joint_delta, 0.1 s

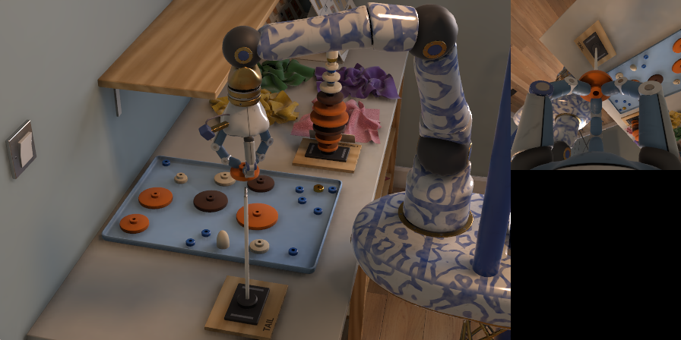R joints -86 22 -65 90 20 81 80, 405 256 355, 0 0 -100, 50 -87 0, 16, tips 0 -17 132, 15 9 132, -12 8 131. Torso joints 517. Base. Camera -33 1492 1184, 27 -80 -54, -95 -32 -1

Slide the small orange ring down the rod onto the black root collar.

R500502502509502490498485t500505497i493496495m505497497
